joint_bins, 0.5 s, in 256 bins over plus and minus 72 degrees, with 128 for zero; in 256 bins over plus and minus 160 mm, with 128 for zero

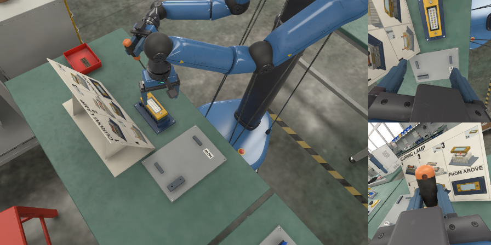R joints 43 -11 95 82 -67 -73, 487 -319 1041, 90 41 -16, 34 -88 -32, 31. L joints -30 35 77 0 -112 -84, 554 -58 1093, 1 0 -100, -92 40 -1, 92. Torso joints 845. Base. Camera 844 347 1824, -35 -34 -88, -76 65 5

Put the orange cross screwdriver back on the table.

132 126 134 111 140 157 70 133 126 131 128 126 129 249 128 128 128 128
